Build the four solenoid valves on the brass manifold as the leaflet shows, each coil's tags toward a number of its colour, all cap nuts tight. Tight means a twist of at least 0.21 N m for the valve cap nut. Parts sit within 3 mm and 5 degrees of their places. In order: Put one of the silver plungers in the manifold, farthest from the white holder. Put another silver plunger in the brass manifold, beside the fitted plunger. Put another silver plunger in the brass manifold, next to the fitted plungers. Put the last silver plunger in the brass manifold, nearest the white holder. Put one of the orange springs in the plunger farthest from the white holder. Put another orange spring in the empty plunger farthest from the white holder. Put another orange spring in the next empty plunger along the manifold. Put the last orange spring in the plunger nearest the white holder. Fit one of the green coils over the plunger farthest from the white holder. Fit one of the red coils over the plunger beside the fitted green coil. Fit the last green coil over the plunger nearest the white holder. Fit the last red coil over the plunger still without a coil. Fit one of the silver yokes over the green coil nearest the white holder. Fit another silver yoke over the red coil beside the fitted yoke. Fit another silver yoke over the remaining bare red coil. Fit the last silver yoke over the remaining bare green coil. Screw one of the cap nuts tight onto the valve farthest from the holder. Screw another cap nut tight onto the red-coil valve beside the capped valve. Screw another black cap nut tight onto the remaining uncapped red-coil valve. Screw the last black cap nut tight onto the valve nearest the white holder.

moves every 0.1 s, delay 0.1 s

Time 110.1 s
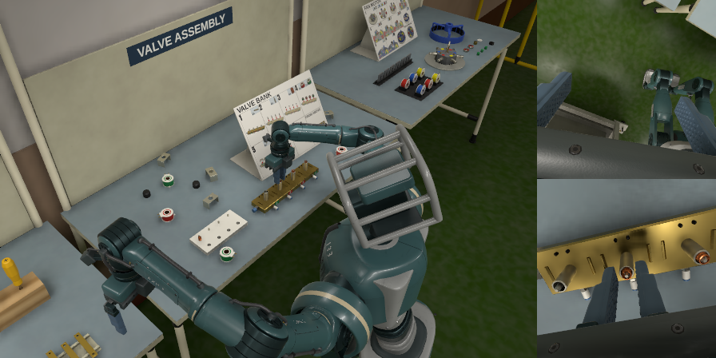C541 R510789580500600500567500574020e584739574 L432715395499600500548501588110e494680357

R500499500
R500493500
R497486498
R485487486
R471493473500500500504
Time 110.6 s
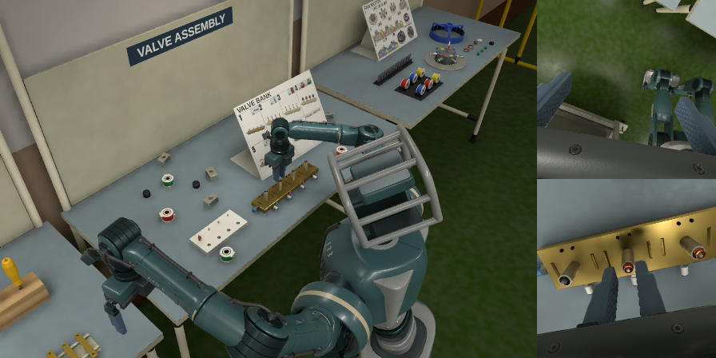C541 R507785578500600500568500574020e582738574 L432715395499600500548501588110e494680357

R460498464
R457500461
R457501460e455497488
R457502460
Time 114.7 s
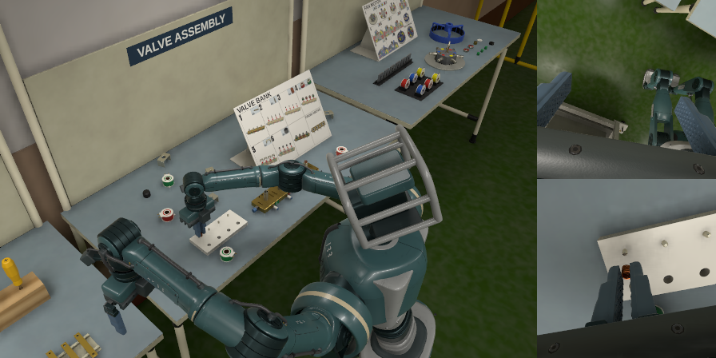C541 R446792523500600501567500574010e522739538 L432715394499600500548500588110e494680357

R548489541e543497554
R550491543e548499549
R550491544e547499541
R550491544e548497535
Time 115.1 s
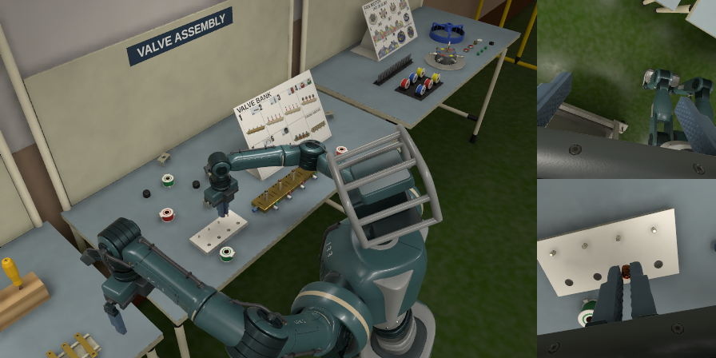C541 R466787540499600500567500574010e542738559 L432715395499600500548501588110e494680357

R550491543
R550492543
R547493541
R537499532
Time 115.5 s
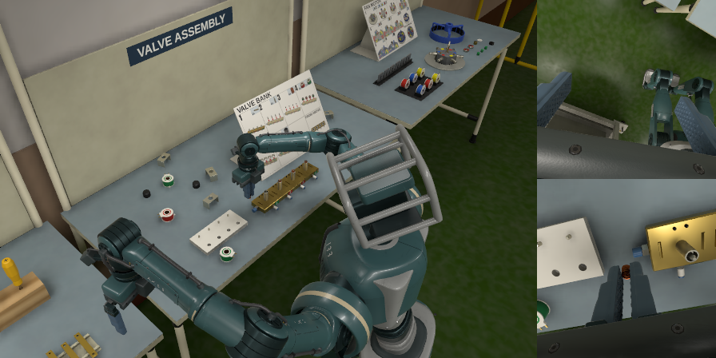C541 R485783556499600500567500574010e559737569 L432715395499600500548501588110e494680357

R525503522
R512505511
R504504503
hold
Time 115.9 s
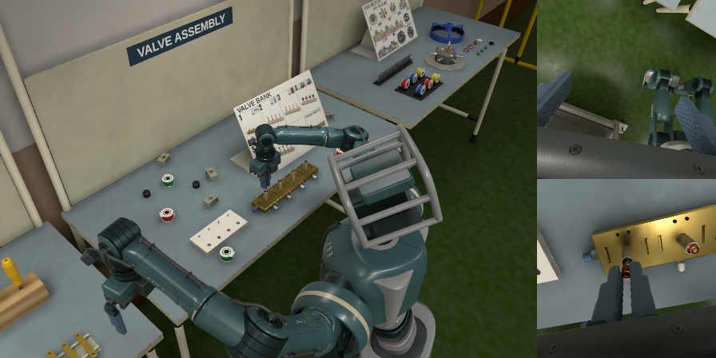C541 R497784566500600500567500574010e571738572 L432715395499600500548501588110e494680357

hold
hold
R500503500
R499506500
R500507500
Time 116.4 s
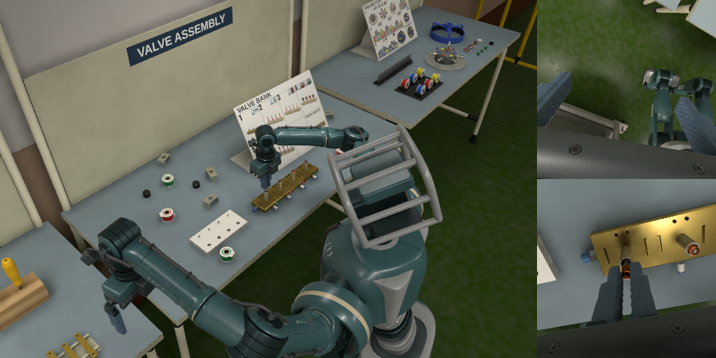C541 R497785566500600500567500574010e571739572 L432715395499600500548501588110e494680357

R500507500
R500507500
R500506500
hold
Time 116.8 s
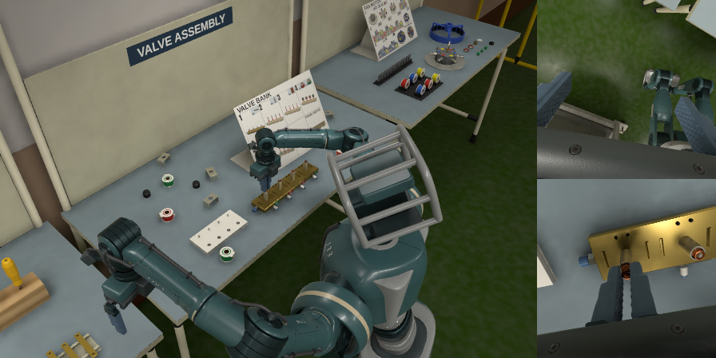C541 R497788566500600500567500574010e571740572 L432715395499600500548501588110e494680357

R500501500
hold
hold
R500502500
R500503500
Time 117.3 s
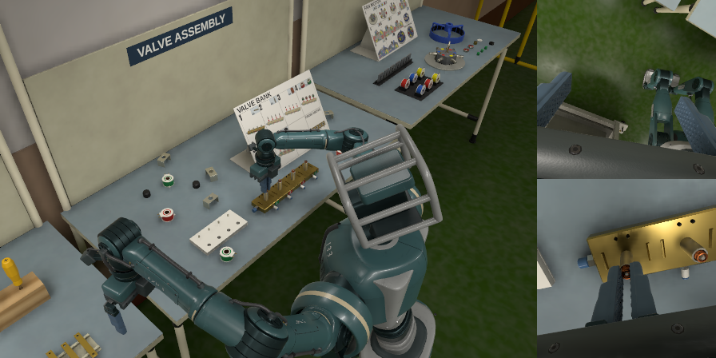C541 R497788566500600500567500574010e571740572 L432715395499600500548501588110e494680357

R500503500
R500502500500500500510
hold
hold
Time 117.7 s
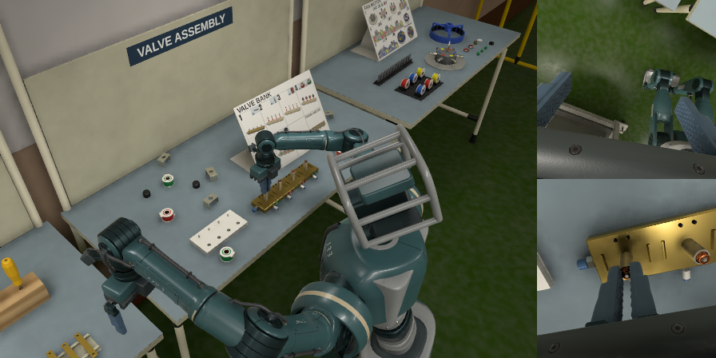C541 R497790566500600500567500574017e571740572 L432715395499600500548501588110e494680357

hold
R500499500
R500493500
R498487497500499500500
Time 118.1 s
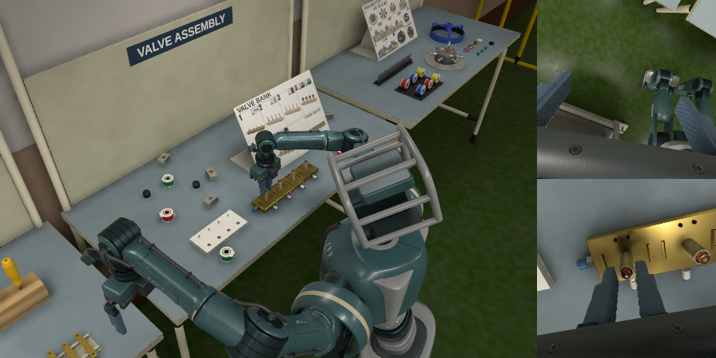C541 R497788566500600500567500574020e571740572 L432715395499600500548501588110e494680357

R490488480500497500500e486494497
R481494462500495500540e476495494
R475499450500492500500e467498490
R472502445500491500500e462502486
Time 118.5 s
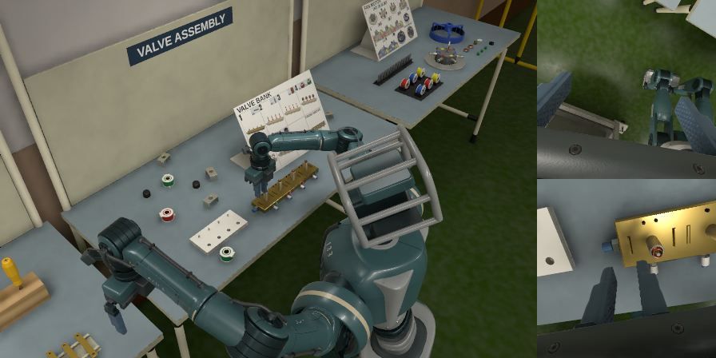C541 R489785552500600500562500579032e562738570 L432715395499600500548501588110e494680357

R472504443500490500500e459503482
R471504443500490500500e457500478
R471504443500490500500
R471503444500490500500
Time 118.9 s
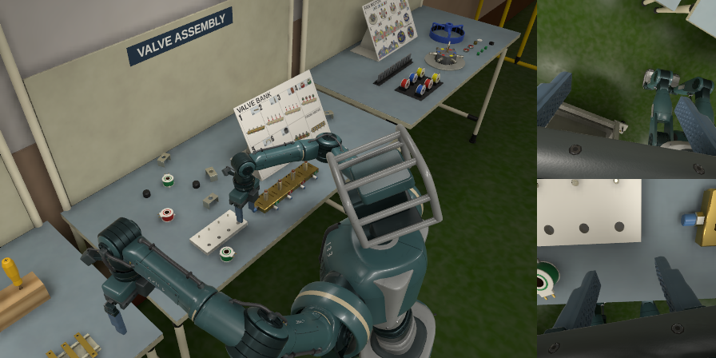C541 R476787527500600501549499587060e543739560 L432715395499600500548501588110e494681357

R472504445499491500500
R474507448499493500500
R480511460
R487514474500499501500
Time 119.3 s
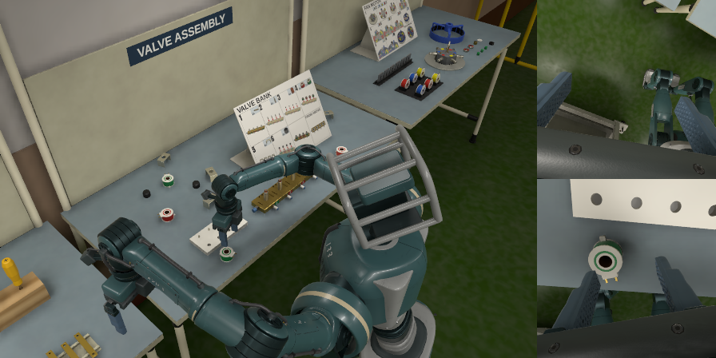C541 R465790506501600500540500592060e528741546 L432715395499600500548501588110e494680357

R494510489
R499505497
R500502500
hold
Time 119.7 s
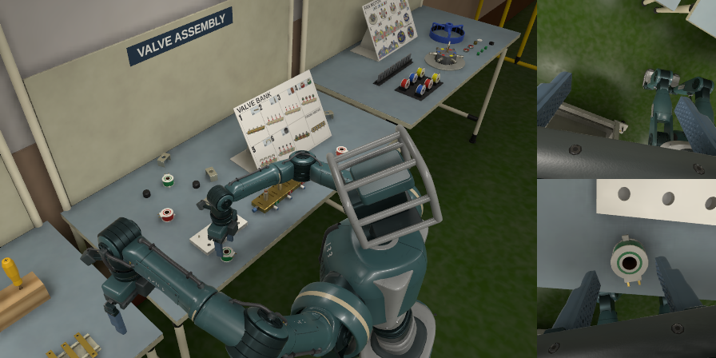C541 R464793503500600500540500592060e526742544 L432715395499600500548501588110e494680357

hold
hold
R501512501500502500500
R502523502500504500500e504508503
R502523502
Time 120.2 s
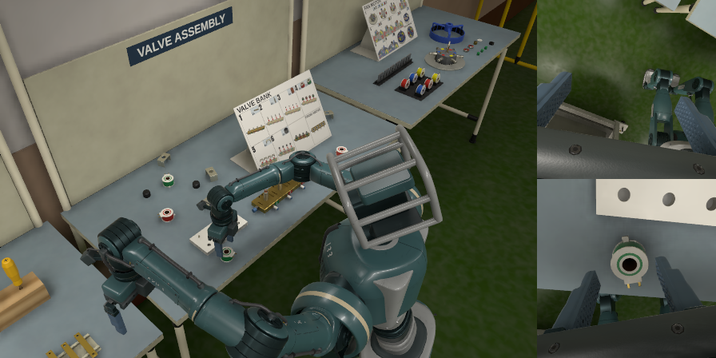C541 R464797503500600500542500591060e527744545 L432715395499600500548501588110e494680357

R500517501500501500492
R500510501
R500504500500500500482
hold
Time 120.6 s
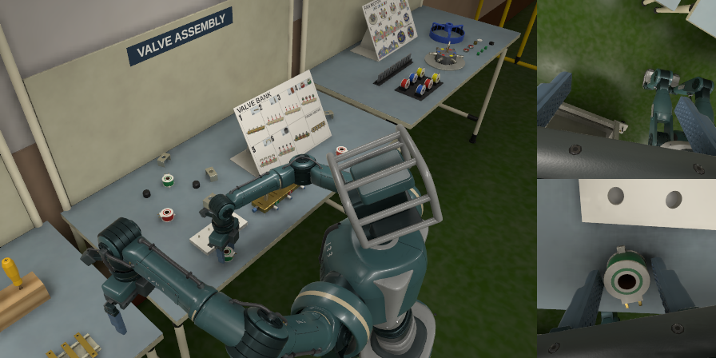C541 R464803503500600500543500590052e527746544 L432715395499600500548501588110e494680357

hold
hold
R500499500500500500495
R500492500
R501482501
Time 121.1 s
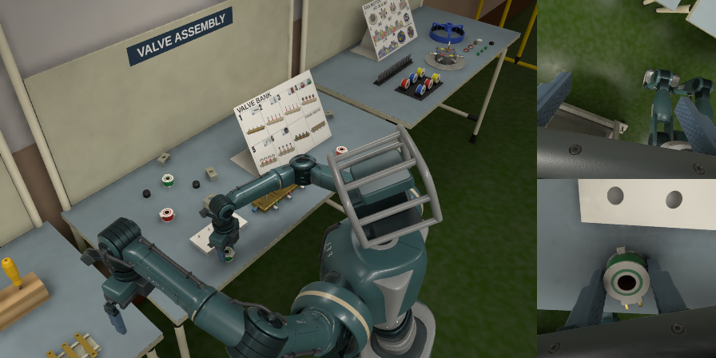C541 R464802503500600500543500590043e527746545 L432715395499600500548501588110e494680357

R505467507500501500500
R511457517500502500500
R521464532500503500500
R530478546500504500500e534489534
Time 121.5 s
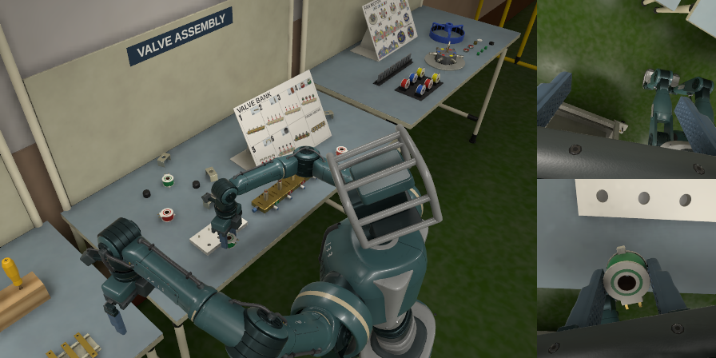C541 R470787511499600500546500589043e533739551 L432715395499600500548501588110e494680357

R535490554500505499500e544492537
R537496556500505499500
R537498556500505499500
R538498556500505500500
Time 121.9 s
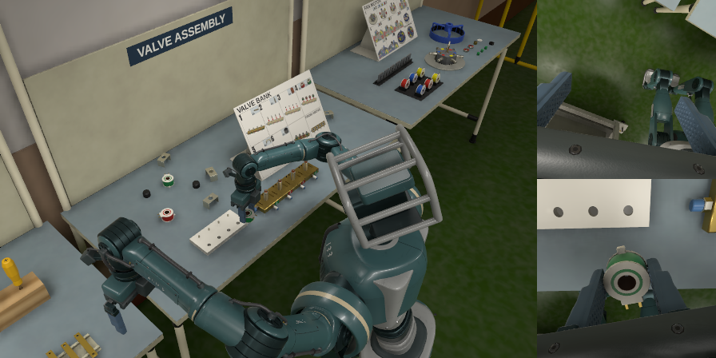C541 R485784535500600500552500585043e553738566 L432715395499600500548501588110e494680357

R537498555500505500500
R537498556500505499500
R537498556500506499500e547496511
R537498556500506500500e546494508
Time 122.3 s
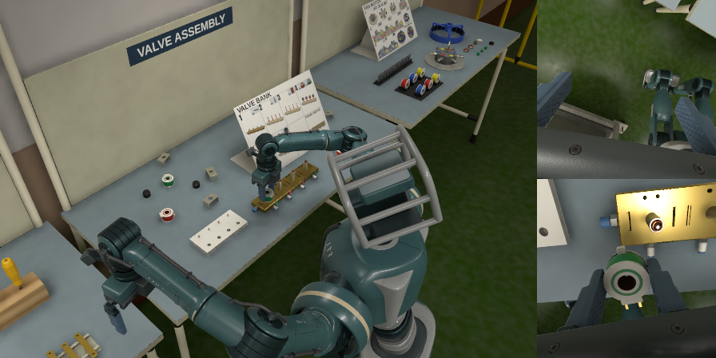C541 R500783556500600500558500582043e570738572 L432715395499600500548501588110e494680357

R536497555500505500500
R536497555500505500500
R536498555501505500500
R537498556501504500500
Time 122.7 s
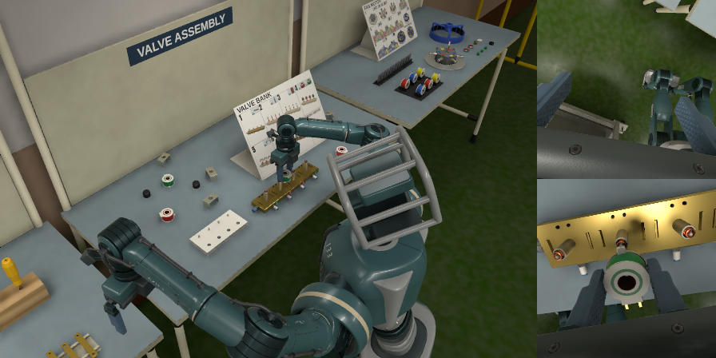C541 R518782583500600500565501576043e592737574 L432715395499600500548501588110e494681357

R536498555500503500500
R535499553
R527503541e511497499
R518507528
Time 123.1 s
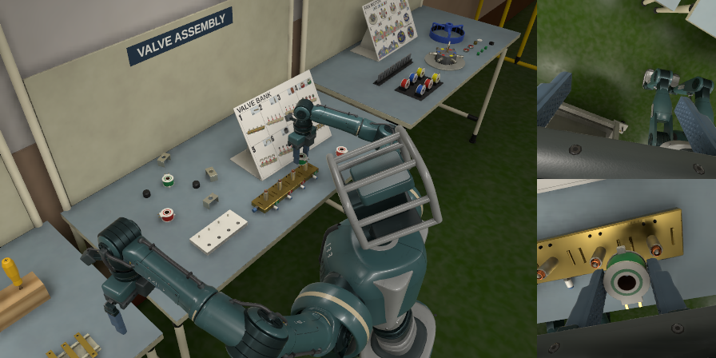C541 R533782605500600499567501574043e600737573 L432715395499600500548501588110e494681357

R508507514
R503505504
hold
hold
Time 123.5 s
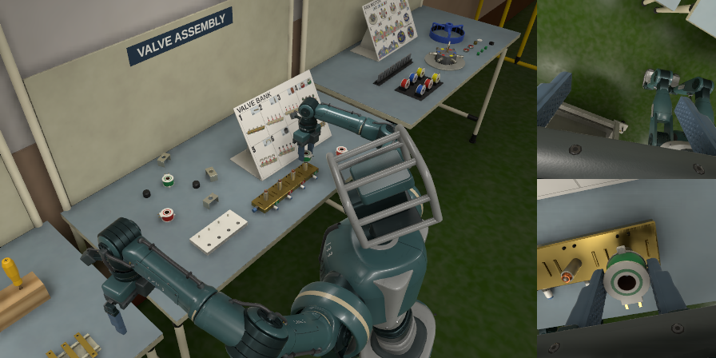C541 R535784609500600500567500574043e601737573 L432715395499600500548501588110e494680357

R499500500
hold
hold
R501503500
R501506500500501500500
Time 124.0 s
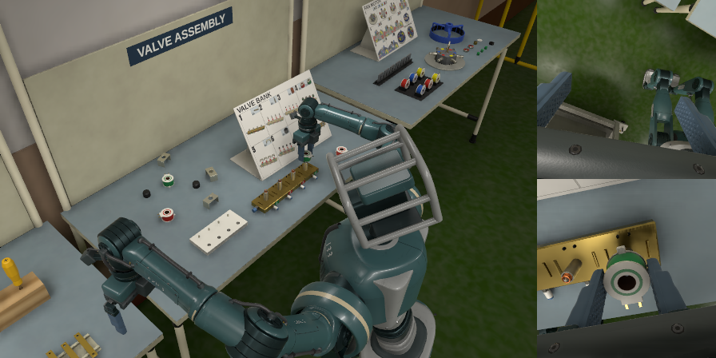C541 R535784609500600500567500574043e601737573 L432715395499600500548501588110e494680357

R501508500
R500507499
R500505500
R499502501
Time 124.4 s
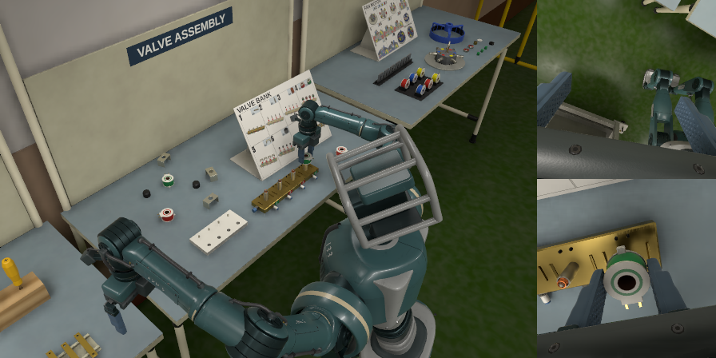C541 R535787609500600500568500574043e601737573 L432715395499600500548501588110e494680357

R499501500
R499501498
R500501498
R502502499
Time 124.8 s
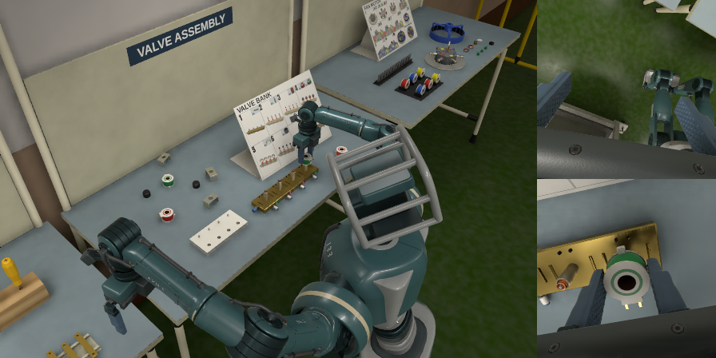C541 R535787608500600500568500574043e601737573 L432715395499600500548501588110e494680357

R502502501
R501502502
R500503502
R499503500
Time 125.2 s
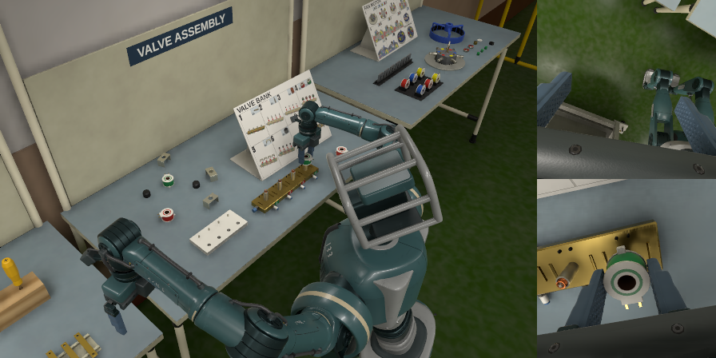C541 R536788609500600499568500574043e601738573 L432715395499600500548501588110e494680357

hold
hold
hold
R500509500
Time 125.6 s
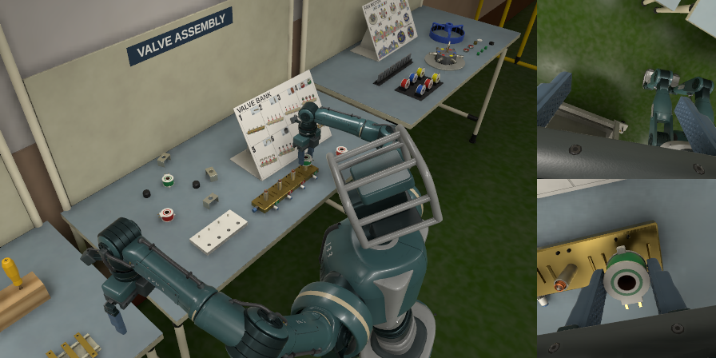C541 R536789608500600500568500574043e601738573 L432715395499600500548501588110e494680357

R500518500
R500520500
R499516500
R499510500
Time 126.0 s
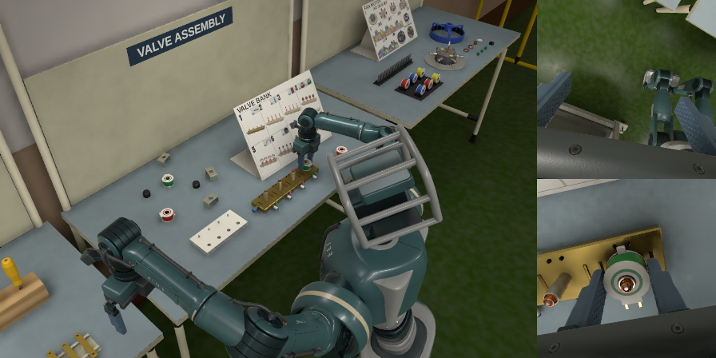C541 R536796608500600500568500574043e601739573 L432715395499600500548501588110e494680357

R499504500500500500511
R500501500
hold
hold
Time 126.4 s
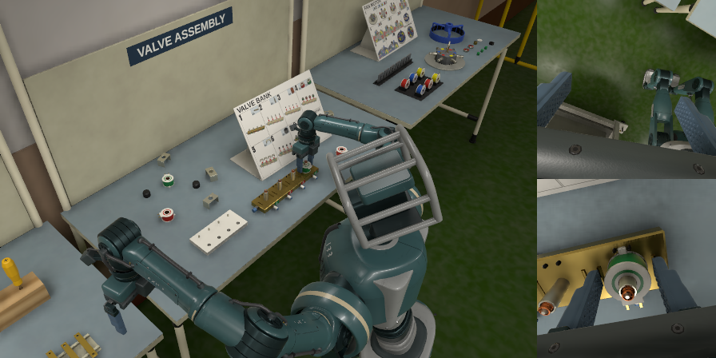C541 R535797608500600500568500574054e601740573 L432715395499600500548501588110e494680357

R500498500
R500487500
R502475502
R514472510
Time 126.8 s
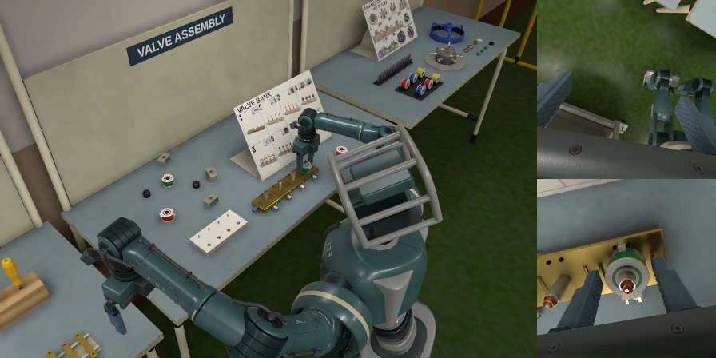C541 R536792609500600500568500574054e602738573 L432715395499600500548501588110e494680357

R528477520500501500506
R539486529500502500500
R546495534500503500500
R549499535
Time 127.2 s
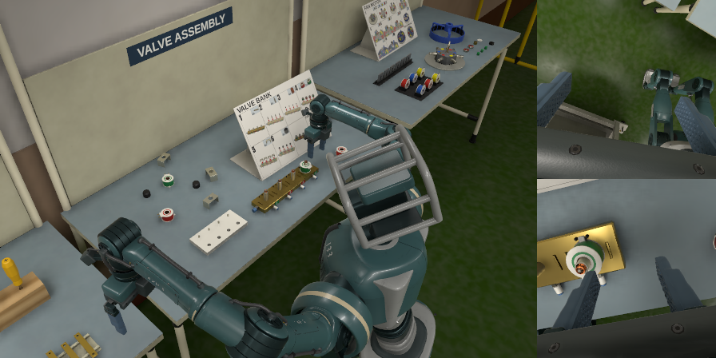C541 R551785620500600500570500572060e608737571 L432715395499600500548501588110e494680357

R549501535500502500500
R547505535501502500500
R543509532501502500500
R530515522
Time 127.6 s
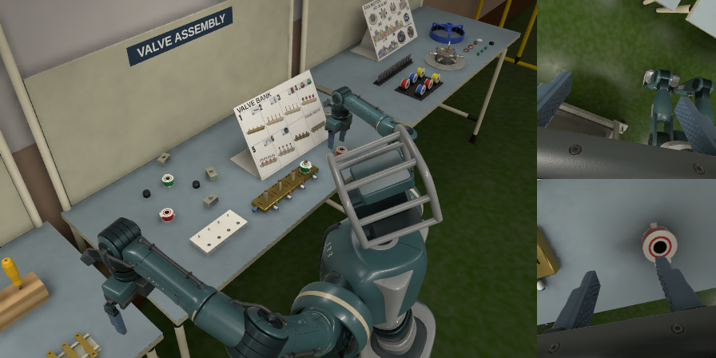C541 R572787635500600500572501570060e611737570 L432715395499600500548501588110e494680357

R516519512
R506515505
R501507501
hold
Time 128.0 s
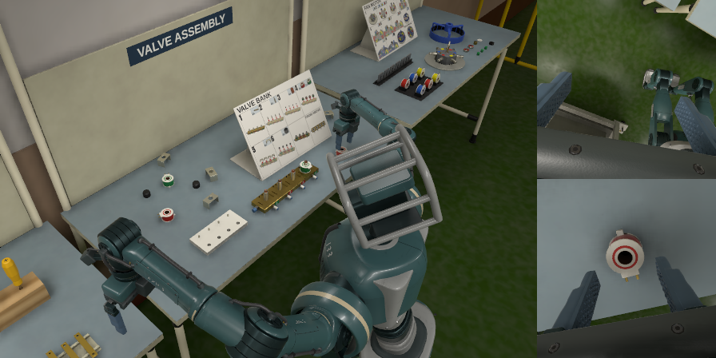C541 R577793638500600500572500570060e610738571 L432715395499600500548501588110e494680357

R500501500
hold
hold
R497504502500497500500
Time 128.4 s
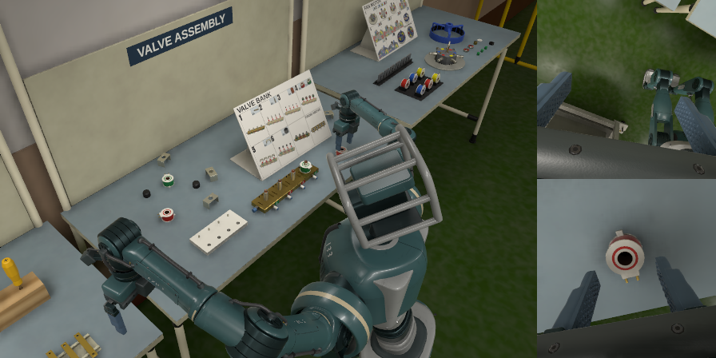C541 R577793638500600500572500570060e610738571 L432715395499600500548501588110e494680357

R495509504500495500500
R496514504500496500500e493501502
R499515502e496499502
R500515500
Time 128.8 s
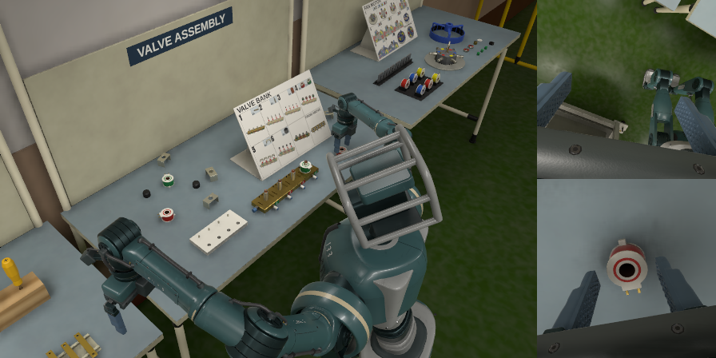C541 R575798639500600500568500573060e608738571 L432715395499600500548501588110e494680357

R500514500500500500492
R500510500
R500504500500500500481
hold
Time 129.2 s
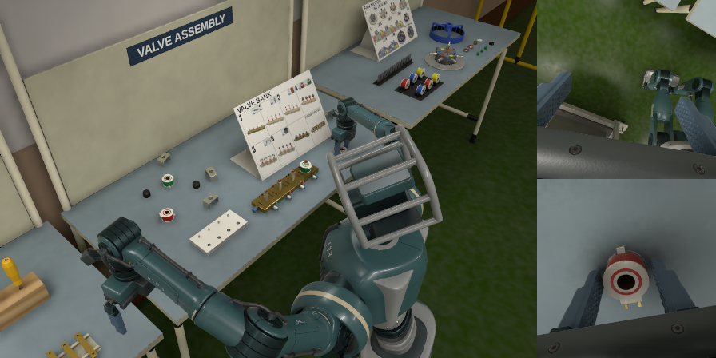C541 R575803639500600500568500573044e607739572 L432715395499600500548501588110e494680357

hold
hold
R500499500
R500492500
R498483498
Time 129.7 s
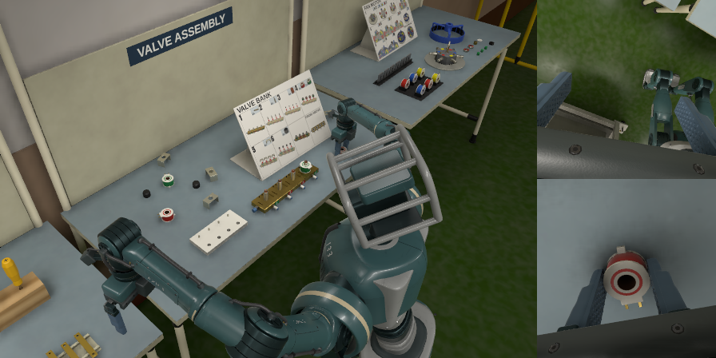C541 R575802639500600500568500573043e607739571 L432715395499600500548501588110e494680357

R488473490
R476466479
R464470468
R456479461500499500500
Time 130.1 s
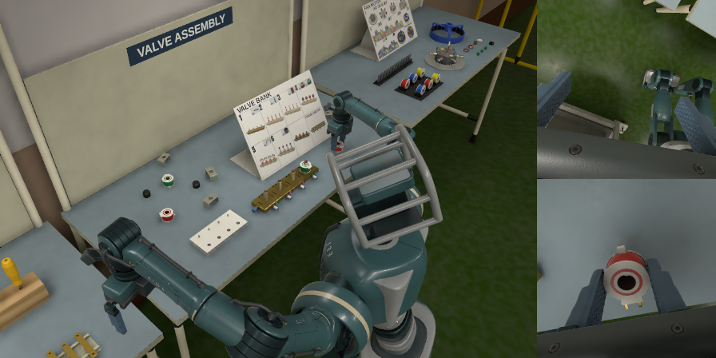C541 R566789631500600501568500573043e611736571 L432715395499600500548501588110e494680357

R452484458
R451485457
R450485457499500500500
R450486457
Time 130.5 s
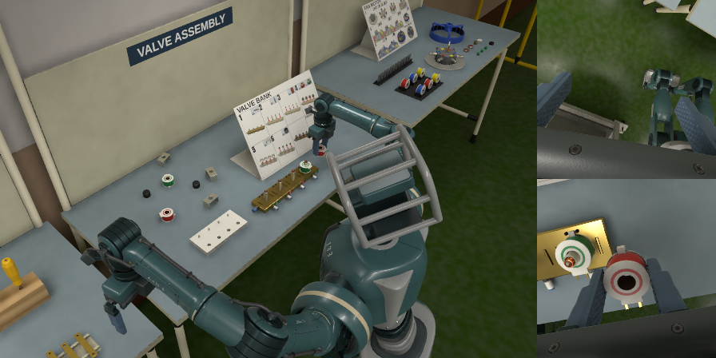C541 R544782613500600501568500574043e607736572 L432715395499600500548501588110e494680357

R450489457e473498506
R454494459e471497505 Le500499499
R466505470
R480515483
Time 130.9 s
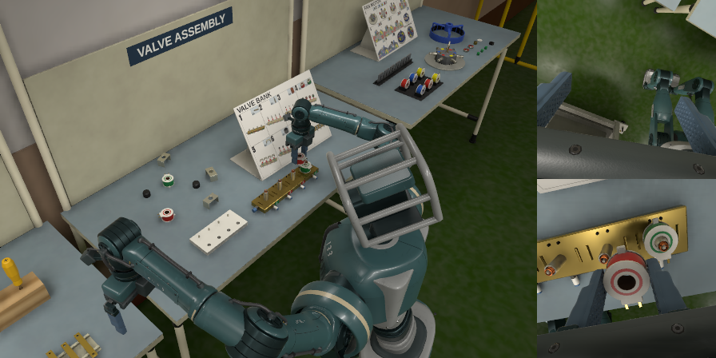C541 R525780596500600501568500574043e596736574 L432715395499600500548501588110e494680356

R492514492
R498507498
R500502500
hold
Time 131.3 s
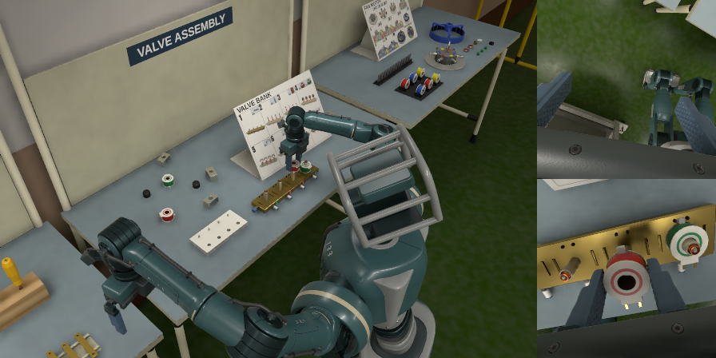C541 R523784594499600500567500574043e595737574 L432715395499600500548501588110e494680356

hold
R500502500
R499505501
R499507501
R499506500
